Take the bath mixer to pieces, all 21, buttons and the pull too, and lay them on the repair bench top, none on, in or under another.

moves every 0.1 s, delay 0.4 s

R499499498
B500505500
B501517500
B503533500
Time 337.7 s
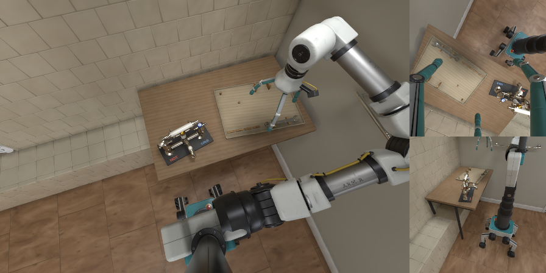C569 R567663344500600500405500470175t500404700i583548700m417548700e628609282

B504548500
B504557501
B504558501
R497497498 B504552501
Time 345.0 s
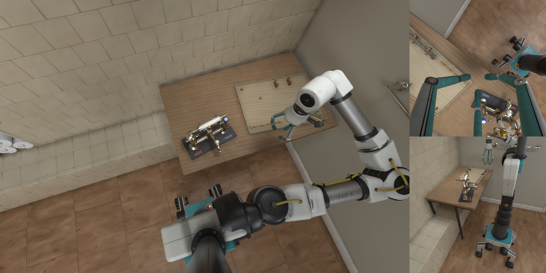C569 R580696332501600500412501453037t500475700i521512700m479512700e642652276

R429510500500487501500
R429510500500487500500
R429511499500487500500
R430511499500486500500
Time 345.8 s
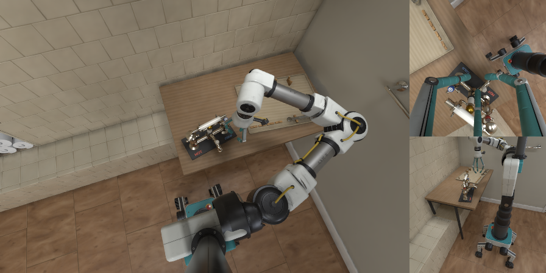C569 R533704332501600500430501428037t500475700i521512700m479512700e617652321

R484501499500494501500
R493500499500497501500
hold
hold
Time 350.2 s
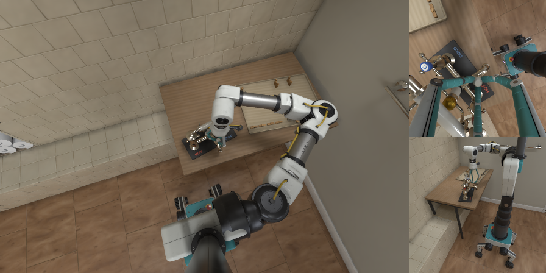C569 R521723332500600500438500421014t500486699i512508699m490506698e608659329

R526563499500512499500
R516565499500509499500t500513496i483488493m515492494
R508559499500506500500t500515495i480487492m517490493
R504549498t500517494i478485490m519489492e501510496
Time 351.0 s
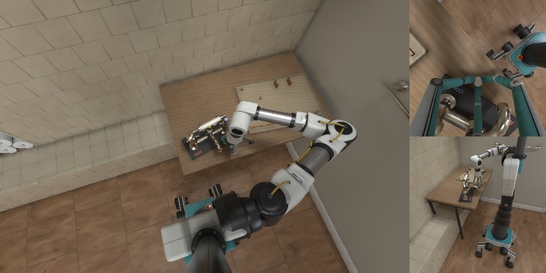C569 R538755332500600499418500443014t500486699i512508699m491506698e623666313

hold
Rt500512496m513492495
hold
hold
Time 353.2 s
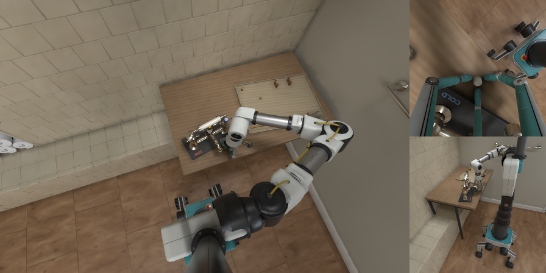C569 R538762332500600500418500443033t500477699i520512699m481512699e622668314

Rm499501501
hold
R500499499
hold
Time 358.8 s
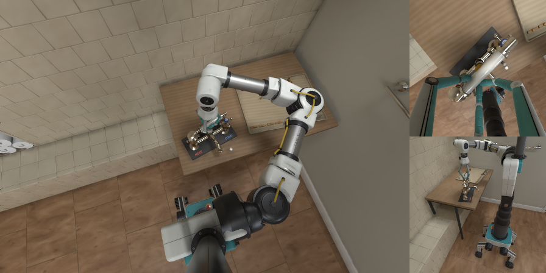C570 R506708344500600500570500429015t500477699i505509695m495507695e592652339

R501474541500510500500m509482494e497481499
R502492556500512500500i492485495e496493501
R502511561500511500500i493485495
R503528558501510500500
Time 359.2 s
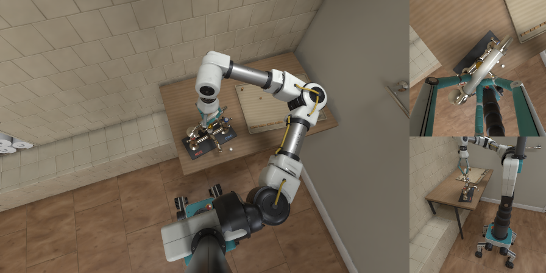C569 R506694347500600500569500427015t500477699i506509695m495507695e591643340

R502542549501509500500m508481493
R501554540501508500500
R501561531501506500500i494486496m507481493
R501565522502505500500
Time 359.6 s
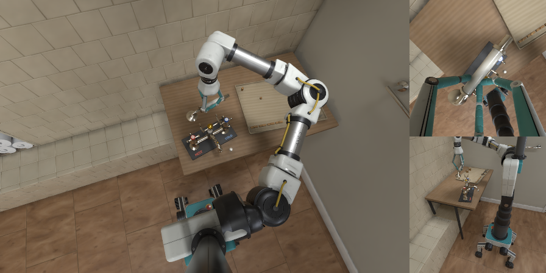C570 R506695365500600499559499419015t500477699i506508695m496507695e589642340

R501567515502504500500
R500568509
R500568505501502500500i495486496m506480493
R499568502
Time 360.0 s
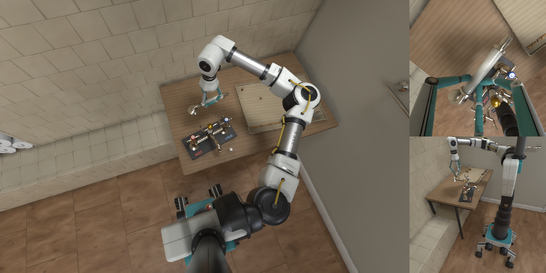C570 R507714377500600499552499415015t500477699i506508696m496507695e587650341

R499561500
R499551499i496487497m506479493
R499539498
R499528498
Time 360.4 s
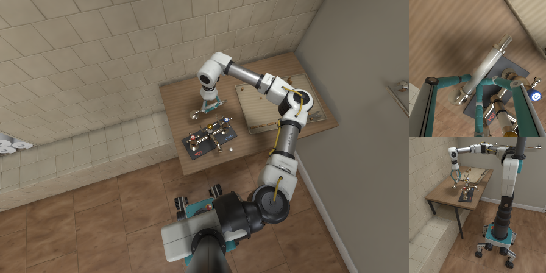C570 R507738380500600500550499413015t500477699i506508696m495506695e587661341

R500521498
R500515499
R500510499
R499505499
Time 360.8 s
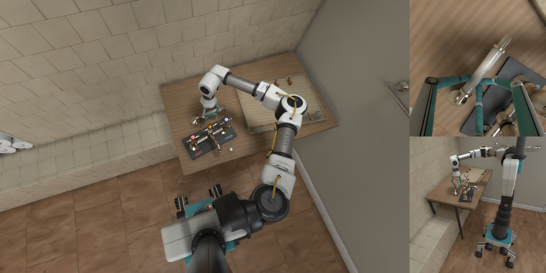C570 R507754380500600500550500413015t500477699i507508696m496506695e586668341

hold
Ri497487497m504479494
hold
hold
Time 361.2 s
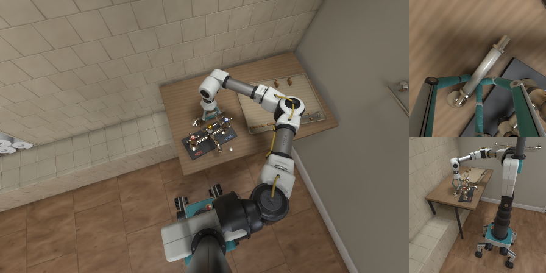C570 R507758380500600500550500413015t500476699i507508696m496506695e585670341

R499498499
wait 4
Rt500526491i497486497m504480494
hold
hold
R500499499t500520494i497492498m506491497
Rt500507498i499496499m501495499
R500500498t500499500i501500500m499500500
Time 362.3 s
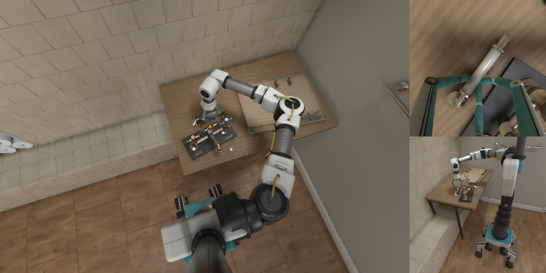C570 R507758381500600500549500413015t500476699i507507696m496506695e585670341

Rt500498500i501500500
Rt500499500i502501500m498500500
Rt500499500i503501500m497501500
Rt500497500i507503501m492503501
Rt500496500i511504502m487505503
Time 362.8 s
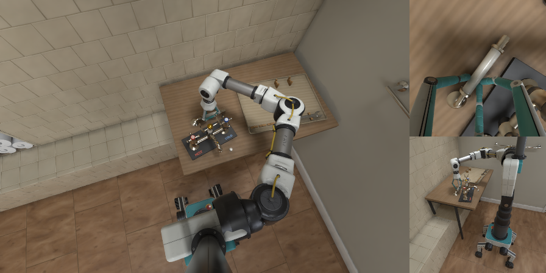C570 R507758381500600500549500413018t500473699i508508696m495507695e585670341

R499499499t500496500i511504503m487505504
Rt500499500i508502502m490504503
Rt500502500i504501501
Rt500504500
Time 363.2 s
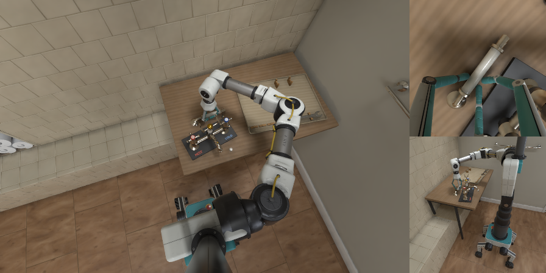C570 R507759380500600500550500413030t500470699i515511697m487510696e585670341

R500497499t500504500m498500500
R500491499i501500500
R500481499t500500501i499499500m502499500
R501465499t500506498i493495498m508496498
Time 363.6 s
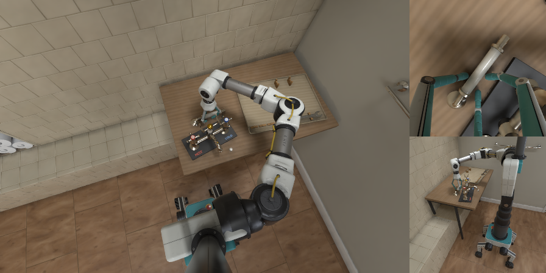C570 R507759381500600500550500413042t500470699i522513699m478514699e585670341

R504450500500499500500t500516495i480489494m520489494
R514441503500497500500t500526491i470483488m530483488
R525440504500495500500t500496502i507504503m493504503
R536442504500494500500
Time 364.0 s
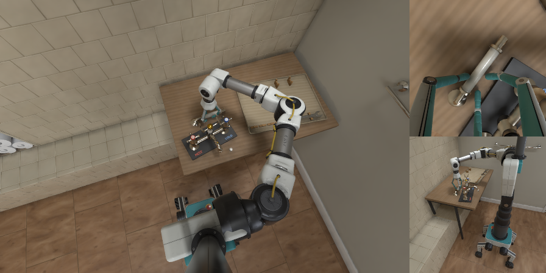C570 R507754380500600500550500413037t500473699i521512699m480512699e586668341

R541444501499493500500
R542446493499492499500
R539447483499491499500
R531450469500491499500
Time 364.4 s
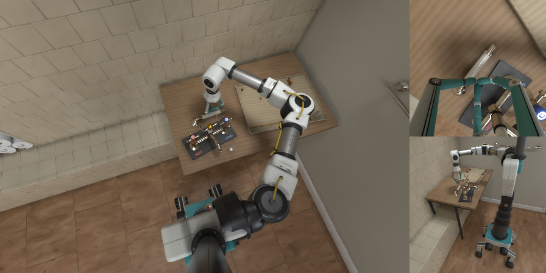C570 R514735382500600501553501415025t500479698i516509698m484509698e593660339

R522453459500491500500
R512461454500491500500e523486482
R504470455499492499500
R499479464499494499500
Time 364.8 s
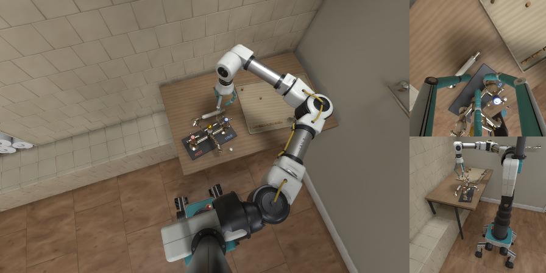C570 R526720379500600500560500420035t500476699i521512700m479512700e601655334

R497487475499495499500
R498493486
hold
R499498497
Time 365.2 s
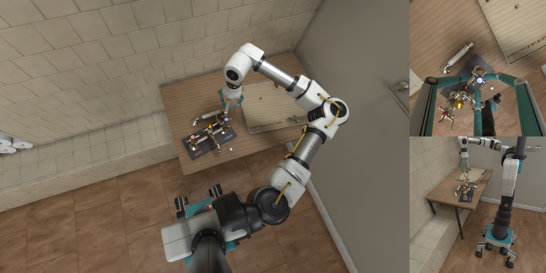C569 R530706364500600501568501427035t500476699i521512700m479512700e610650328

hold
hold
R499507498
R499517498
